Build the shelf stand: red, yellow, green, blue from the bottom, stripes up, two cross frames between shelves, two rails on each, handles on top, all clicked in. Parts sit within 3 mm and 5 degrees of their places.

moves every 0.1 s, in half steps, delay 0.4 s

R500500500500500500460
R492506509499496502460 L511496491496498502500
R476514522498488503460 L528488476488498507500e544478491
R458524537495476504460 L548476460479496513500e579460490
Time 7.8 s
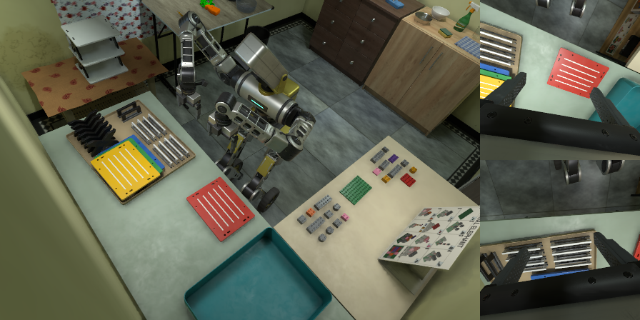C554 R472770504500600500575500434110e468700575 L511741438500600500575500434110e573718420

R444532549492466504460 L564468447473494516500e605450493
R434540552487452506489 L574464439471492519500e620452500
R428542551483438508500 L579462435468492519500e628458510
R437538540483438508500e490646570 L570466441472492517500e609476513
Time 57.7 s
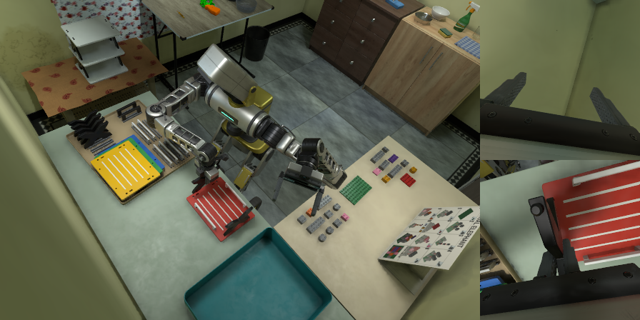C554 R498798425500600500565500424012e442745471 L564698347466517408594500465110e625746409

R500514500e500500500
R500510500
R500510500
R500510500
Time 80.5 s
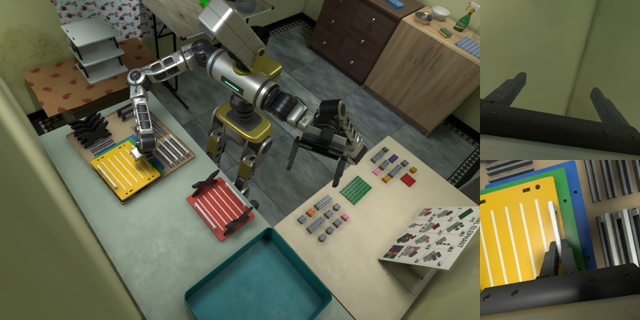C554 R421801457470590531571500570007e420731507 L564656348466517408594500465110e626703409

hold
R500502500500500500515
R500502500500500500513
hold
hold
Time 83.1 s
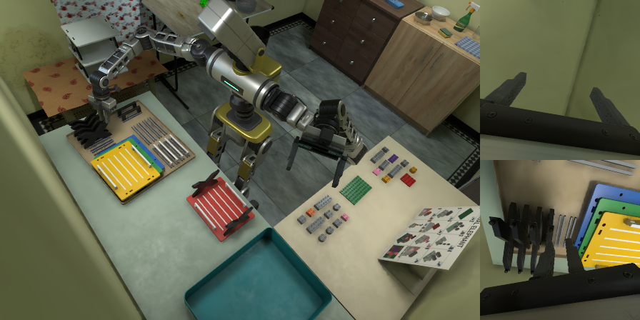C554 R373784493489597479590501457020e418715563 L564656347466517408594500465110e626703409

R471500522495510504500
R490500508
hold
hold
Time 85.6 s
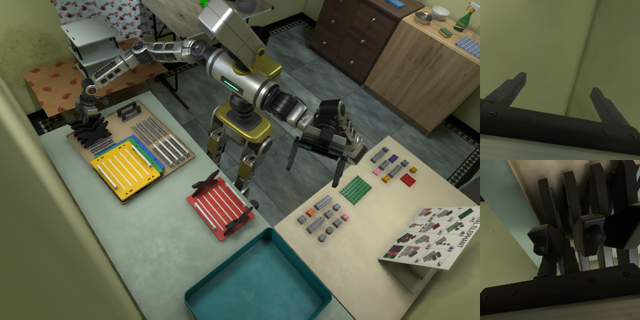C554 R343804499470591471570500429011e416727550 L564656347466517408594500465110e626703409

R500478500
R500452500
R500422500
R502408501
R500398500
R501394498
R503394495
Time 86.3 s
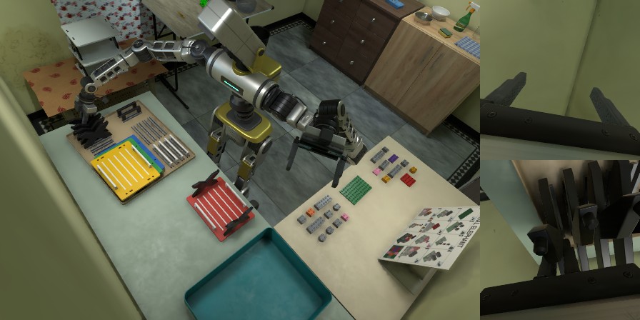C554 R343800499470591471570500429012e416724552 L564656347466517408594500465110e626703409

R511398488
R526410472
R543424457
R559452441
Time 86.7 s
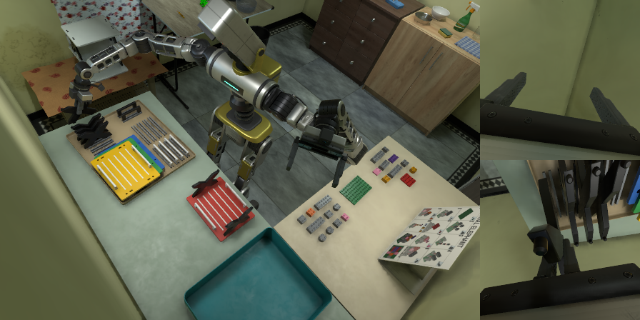C554 R343779499470591471570500429012e417716558 L564656347466517408594500465110e626703409

R569480428e496492492
R573502423
R573512423
R573518426
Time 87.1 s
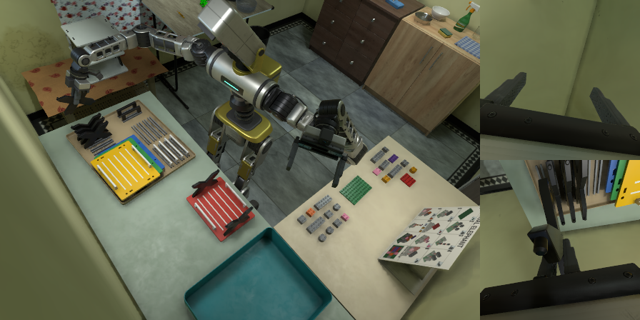C554 R349759494470591471570500429012e417712560 L564656347466517408594500465110e626703409

R574518424
R574516424
R573516426
R573518426
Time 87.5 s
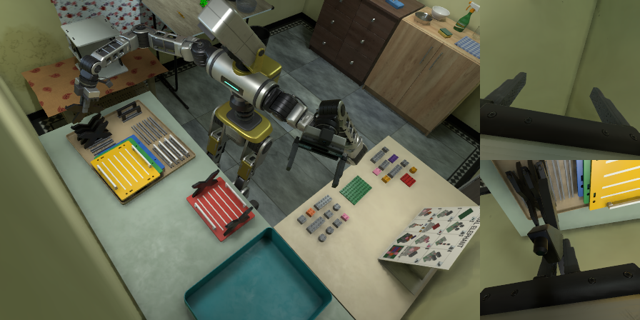C554 R363758478469591471570500429012e416712557 L564656347466517408594500465110e626703409

R574518424e490514438
R574516424e492510432
R573514426
R573516426
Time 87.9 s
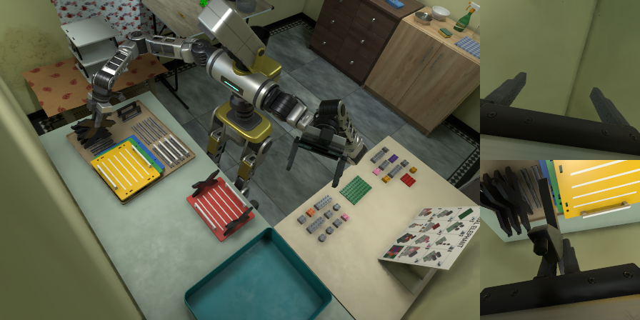C554 R379761462470591471570500429012e413715548 L564656347466517408594500465110e626703409

R573516426
R573516426
R573518426
R573522426e519512417
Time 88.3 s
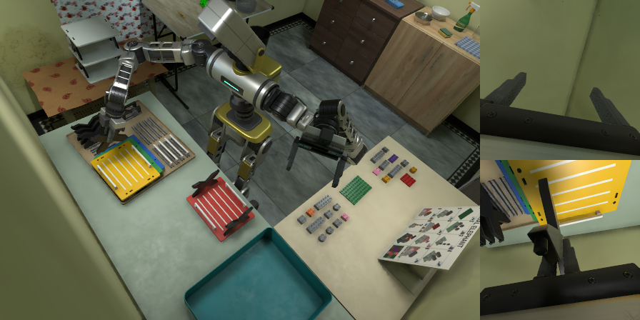C554 R395765446470591471570500429012e412718535 L564656347466517408594500465110e626703409

R569528428
R554542444
R539560463
R519558482
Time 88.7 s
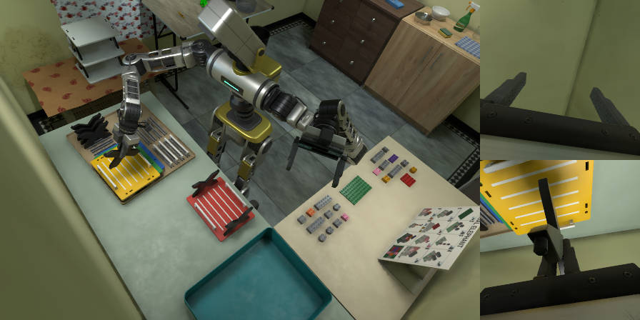C554 R411769431470591471570500429012e414723517 L564656347466517408594500465110e626703409

R507544493
R501524498
hold
hold
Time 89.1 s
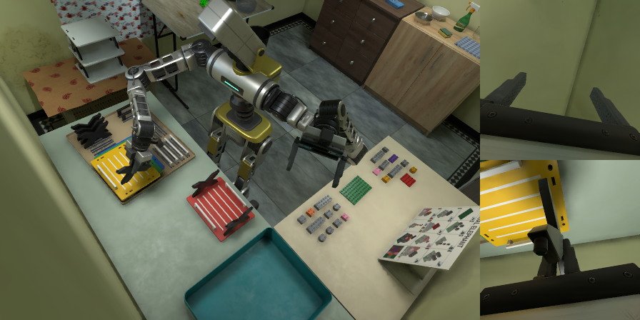C554 R423778419470591471570500428012e419727504 L564656347466517408594500465110e626703409

hold
R498510499
R498522499
R498528499
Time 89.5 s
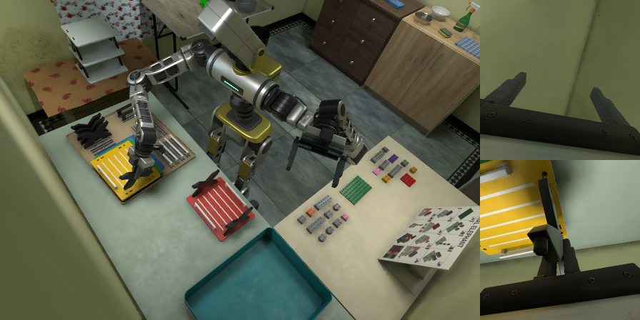C554 R424784418470591471570500429012e421730503 L564656347466517408594500465110e626703409

R500528500
R500524500
R500518500
R500512500
R500512500
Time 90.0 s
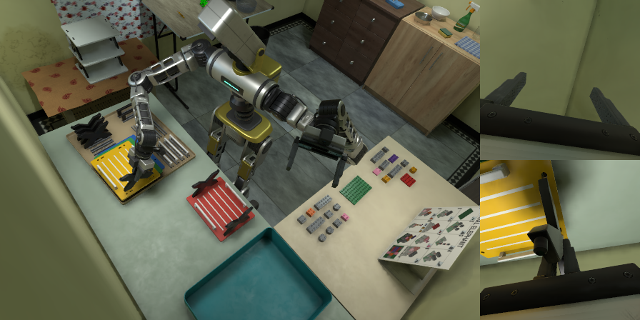C554 R423788417470591471570500429012e421732503 L564656347466517408594500465110e626703409

R500510500
R500512500
R500510500
R500510500e499496497
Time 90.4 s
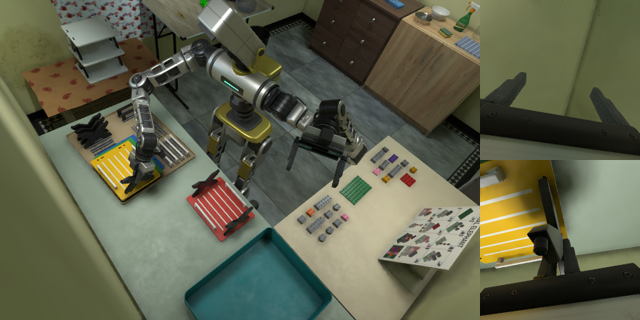C554 R423792417470591471570500429012e422734503 L564656347466517408594500465110e626703409

hold
hold
hold
R498500499
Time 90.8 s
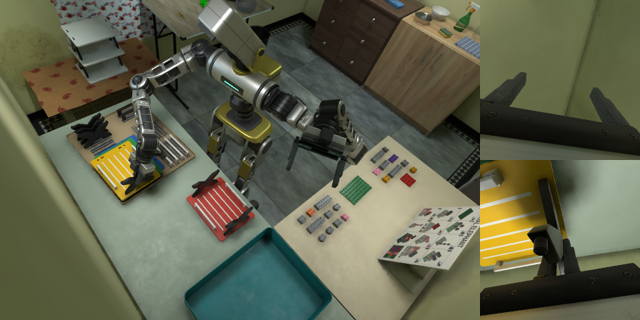C554 R423794417470591470570500429012e423735503 L564656347466517408594500465110e626703409

hold
hold
hold
R500502500500500500515
R500502500500500500508
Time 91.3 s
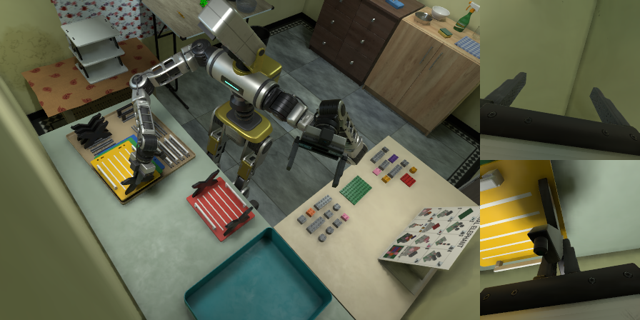C554 R423794417470591470570500429012e422734503 L564656348466517408594500465110e626703410

R500500500
R502484501
R502464501
R499438502
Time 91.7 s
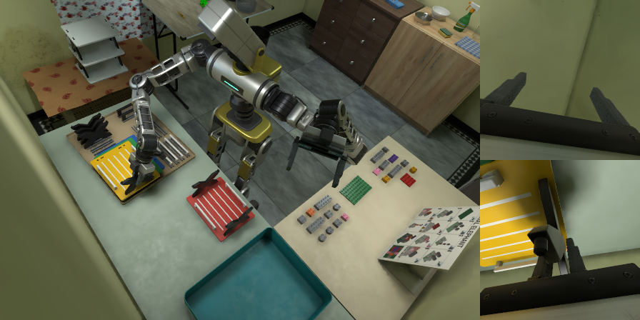C554 R423794417470591470570500429025e422734503 L564656347466517408594500465110e626703409

R495414504
R478424526
R455456557e469470561
R438486579
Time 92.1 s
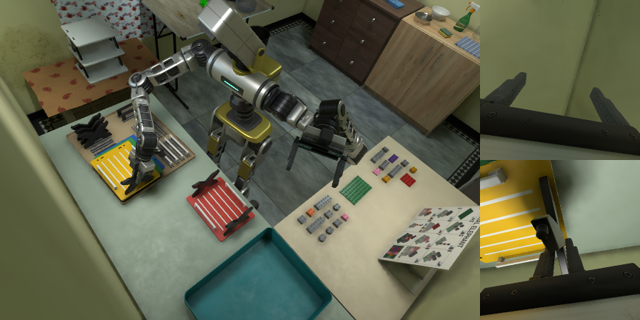C554 R424789417470591470570500429020e422733503 L564656347466517408594500465110e626703409

R434502586
R435508587
R435508587
R434508586
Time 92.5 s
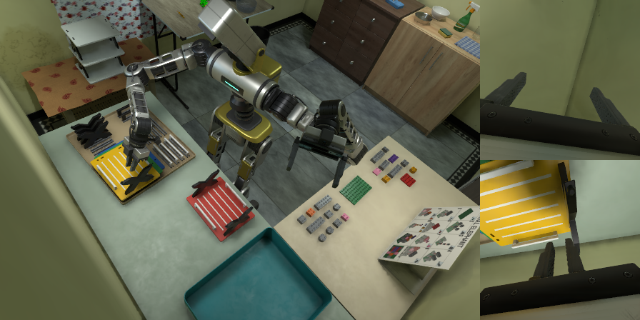C554 R417776425470591470570500429020e417726509 L564656347466517408594500465110e626703410

R434510586
R434510586
R434508586e508474578
R432508587
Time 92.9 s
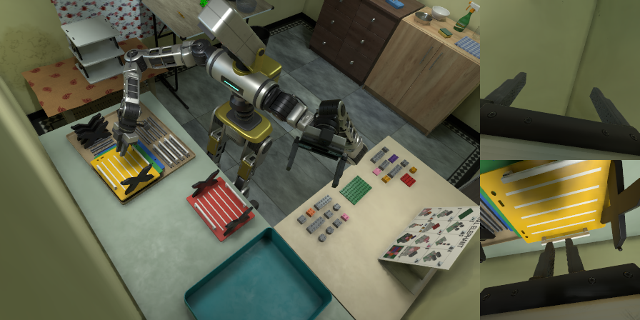C554 R403777444470591470570500429020e413724529 L564656347466517408594500465110e626703410

R432508587
R435510587
R434508586
R434508586
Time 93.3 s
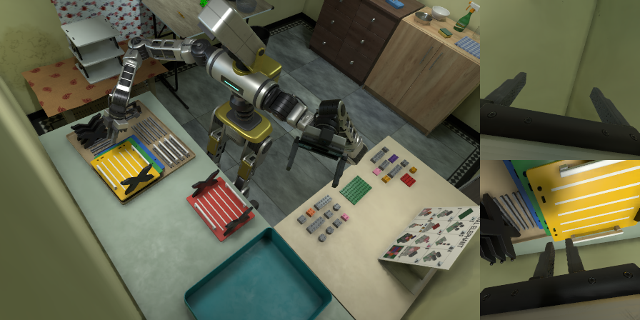C554 R389779462470591470570500429020e414720547 L564656347466517408594500465110e626703410

R434508586
R437508583
R441508578
R451506563
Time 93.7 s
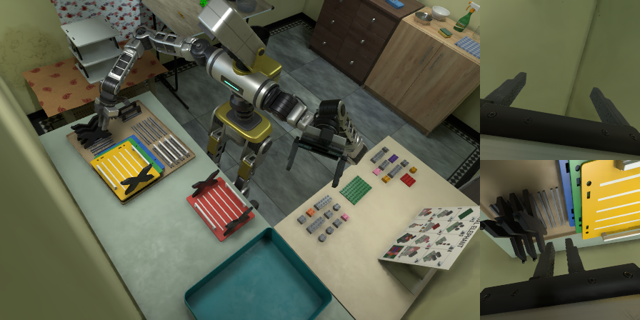C554 R373781483470591470570500429020e419714563 L564656347466517408594500465110e626703410

R463504545
R480502527
hold
R499500502
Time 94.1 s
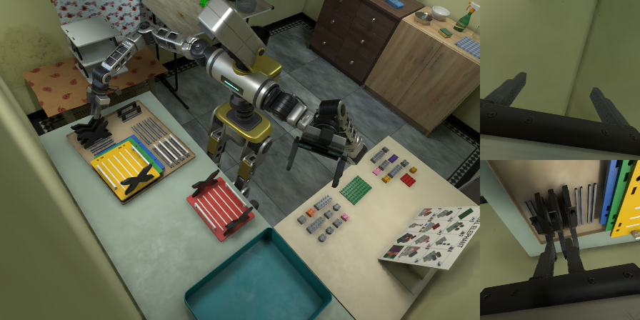C554 R361783498470591470570500429020e421712568 L564656347466517408594500465110e626703410

hold
hold
R494510494
R487524487
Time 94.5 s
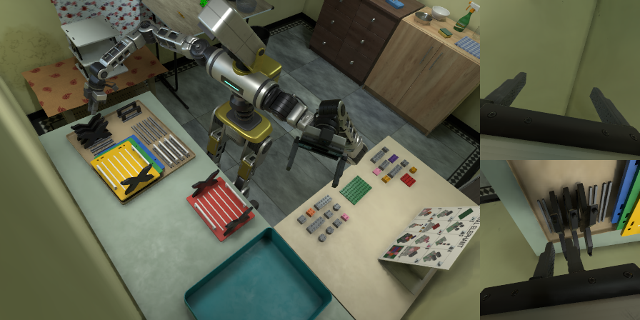C554 R357783502470591470570500429020e421712569 L564656347466517408594500465110e626703410

R482540481
R478548476
R478548476
R482544481e487520462
R484542484
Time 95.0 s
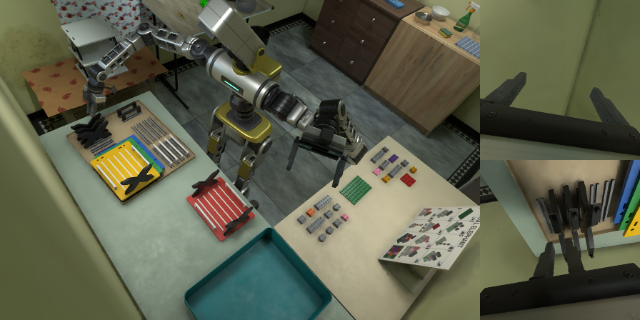C554 R356786501470591470570500429020e420713567 L564656347466517408594500465110e626703410

R484540487
R488540489
R489532491
R493520493
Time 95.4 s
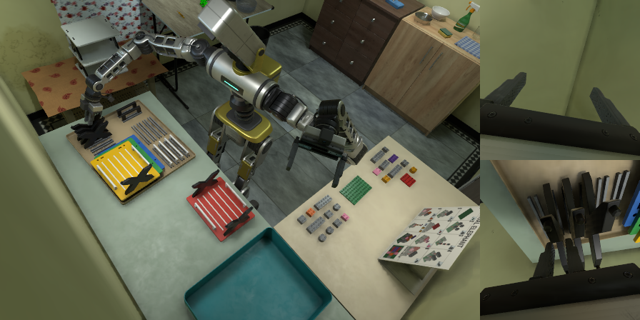C554 R351797496470591470570500429020e417719558 L564656347466517408594500465110e626703410

hold
hold
R502500501502500501480
hold
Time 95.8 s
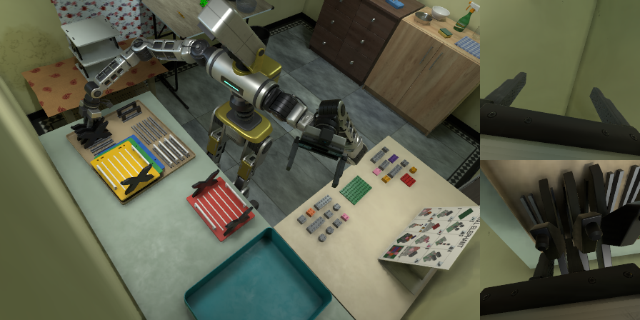C554 R349804494470591470570500429020e416724552 L564656347466517408594500465110e626703409

R500500500500500500500
hold
hold
hold
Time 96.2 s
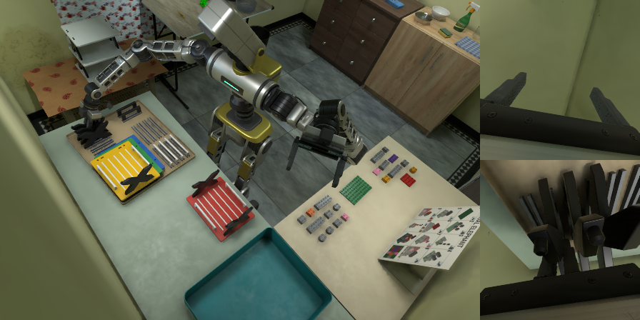C554 R349805493469591471570501429011e416725551 L564656347466517408594500465110e626703409

R500478500
R500452500
R500424500
R500408500
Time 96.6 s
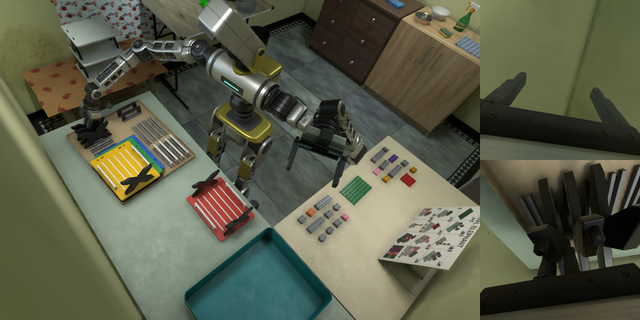C554 R349805494470591471570500429012e416725551 L564656347466517408594500465110e626703409

R500400500
R501398498
R502396497
R506400492
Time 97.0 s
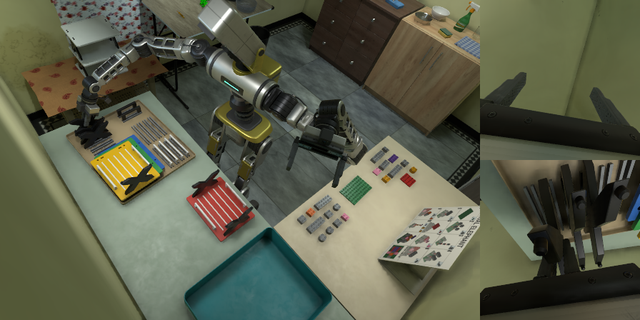C554 R349793494469591471570500429012e416721554 L564656347466517408594500465110e626703409

R525424473
R547454452
R562492436e495494489
R568522430
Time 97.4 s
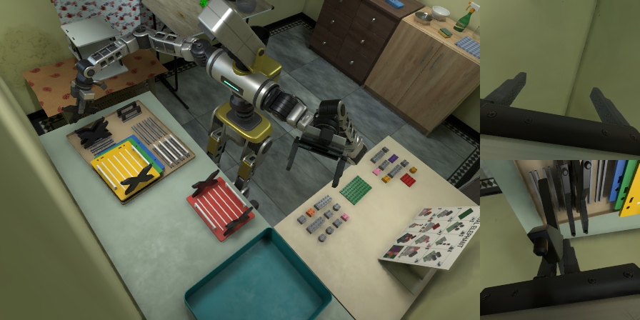C554 R349771493469591471570501429012e417714559 L564656347466517408594500465110e626703409

R568536430
R568538430
R568536430
R567538432
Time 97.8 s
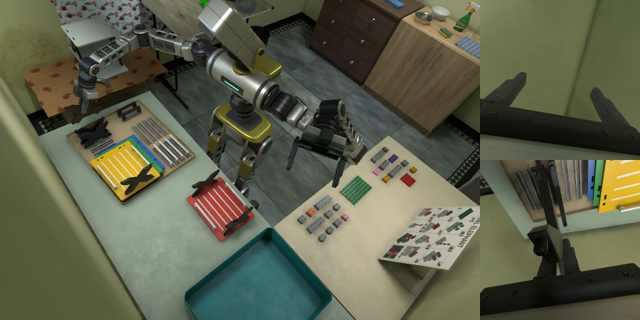C554 R359764483469591471570501429012e417711559 L564656347466517408594500465110e626703409

R560546439
R550550449
R530550469
R513542487e499510487
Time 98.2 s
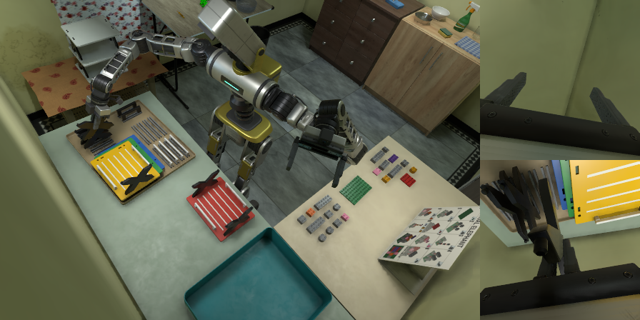C554 R374772468469591471570501429012e415715553 L564656347466517408594500465110e626703410

R504524498
R500506500
hold
hold
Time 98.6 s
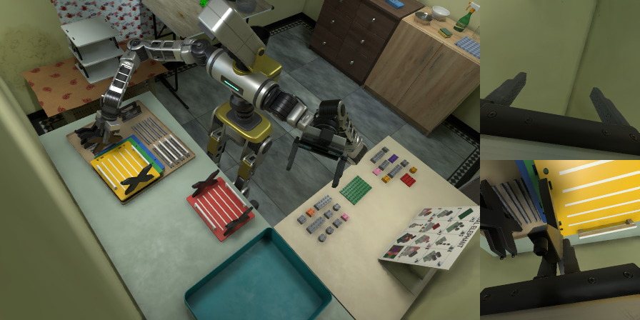C554 R383782459470591471570500429012e414720545 L564656347466517408594500465110e626703410

R497512501
R497522501
R500528500
R500526500
R500524500
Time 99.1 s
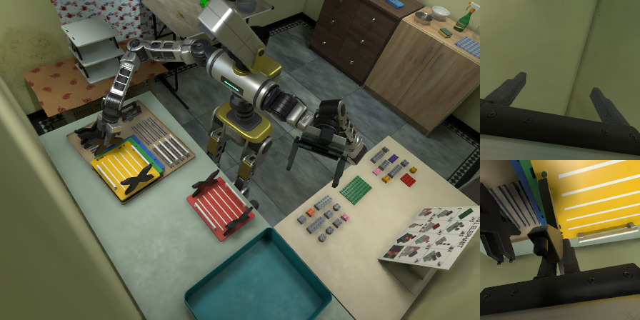C554 R383784459470591471570500429012e413720544 L564656347466517408594500465110e626703409

R500518500
R500512500
R500510500
R500512500501500498500
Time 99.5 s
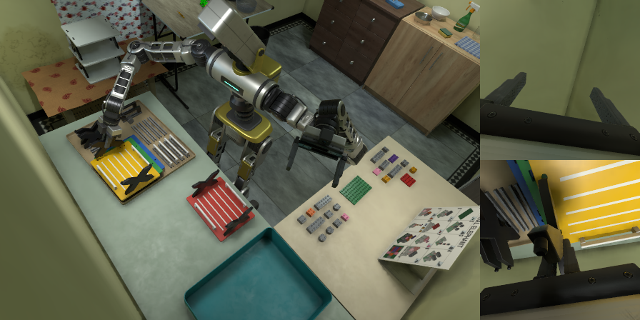C554 R383789459470591471570500429012e414722543 L564656347466517408594500465110e626703409

R500514500
R500512500
R500508500
R500508500
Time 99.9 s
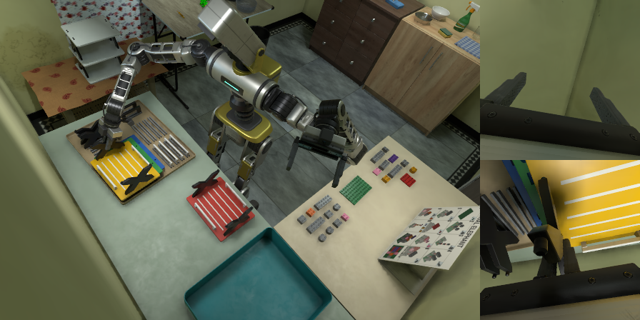C554 R383792459470591471570500429012e414724543 L564656347466517408594500465110e626703409

hold
hold
R500492500
R500472500
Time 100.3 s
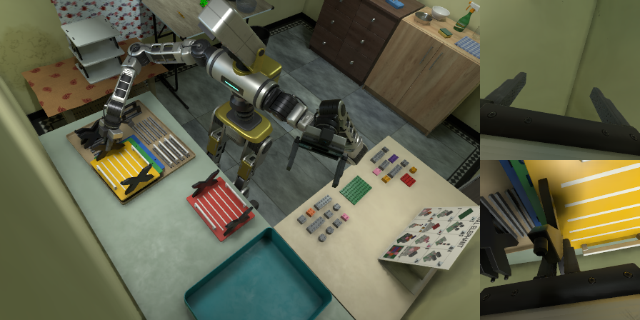C554 R383794459470591470570500429012e414724542 L564656348466517408594500465110e626703409

R501444498
R509422497
R524410492
R543410485
R565424478497502498500e496478492
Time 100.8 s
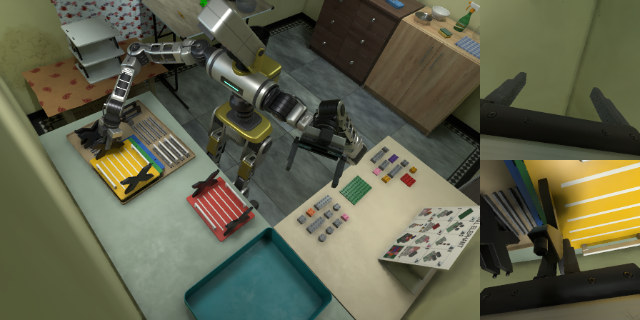C554 R382791459470591472570501429012e414724542 L564656347466517408594500465110e626703409

R583444473e495484482
R596468468498502499500e494492470
R601484467
R601492467498502499500
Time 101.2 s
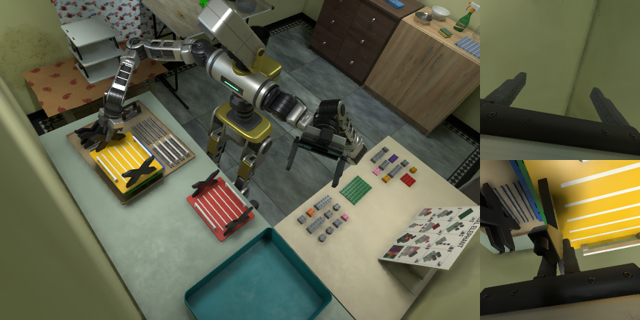C554 R389773457470591472570501429012e413719544 L564656347466517408594500465110e626703409

R603494468
R603496468
R603496468498500496500
R604496466498502496500
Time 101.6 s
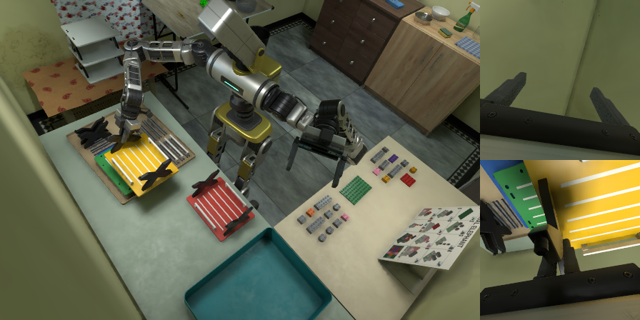C554 R409767450468591472569502427012e412717538 L564656347466517408594500465110e626703409

R604496466e518512416
R601496467498500496500e524506413
R601494467
R603496468498500496500
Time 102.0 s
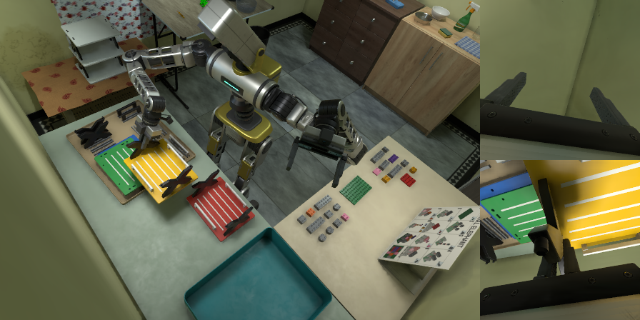C554 R431766443468591472567501426012e413720523 L564656347466517408594500465110e626703409

R603496468e545498410
R603496468497502498500e550468406
R603494468e556454408
R601494467e564456415
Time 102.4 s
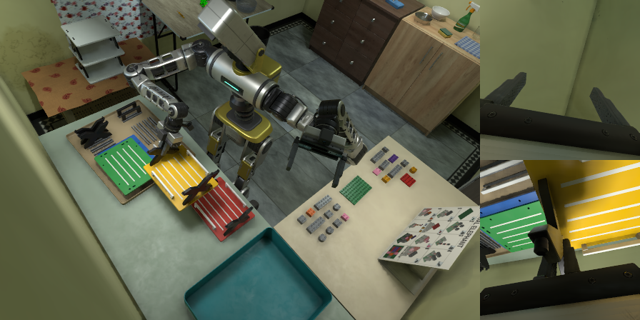C554 R453765436469591473567501426012e418723504 L564656347466517408594500465110e626703409

R599494470498500496500e569472426
R591494472e569470436
R576498476498500496500e562476450
R553506482e545490468
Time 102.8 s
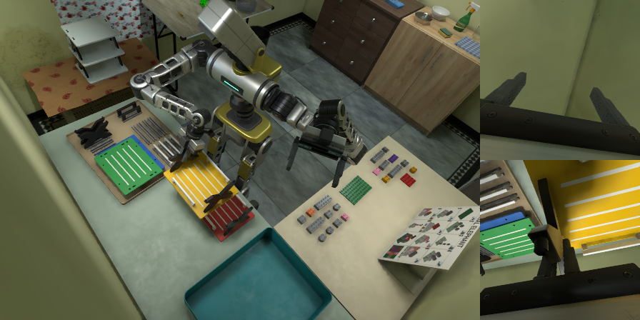C554 R475765429468591473566501425012e429718484 L564656347466517408594500465110e626703409

R531514489
R512512496
hold
R502498501
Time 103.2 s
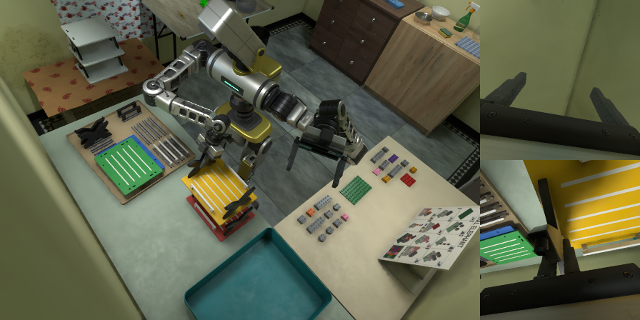C554 R493765424468591473565500424012e443712470 L564656347466517408594500465110e626703409

R502498501498502499500
hold
R501498498
hold
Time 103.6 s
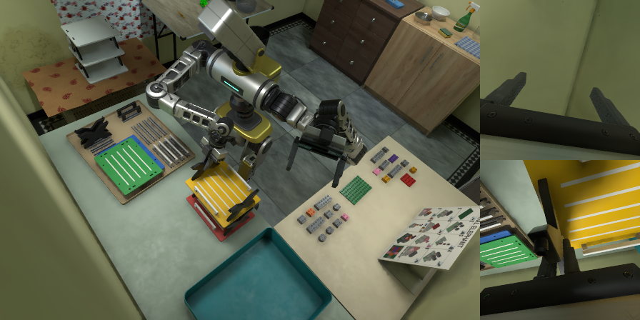C554 R495767423469591473565500424012e447712468 L564656347466517408594500465110e626703409

hold
R502508501
R503520499
R503528499497500501500
R501526498
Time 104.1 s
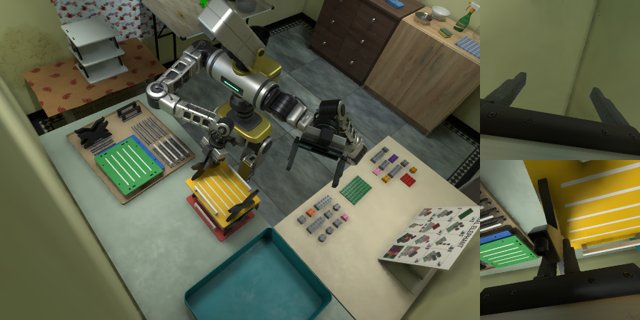C554 R495767423468591473565500424012e447712467 L564656347466517408594500465110e626703409

R501520498
R500516500
R502512501
R500508500
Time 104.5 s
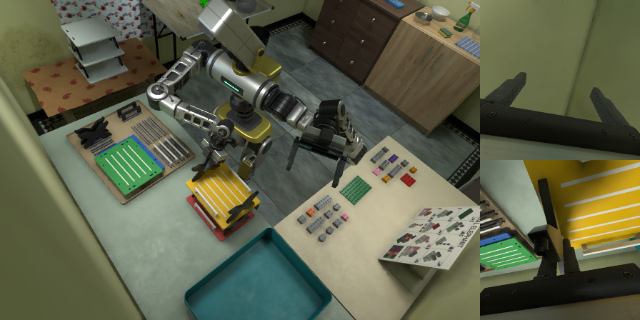C554 R496771423468591473565500424012e448715467 L564656347466517408594500465110e626703409

R500506500
R500508500
R500508500
R500508500
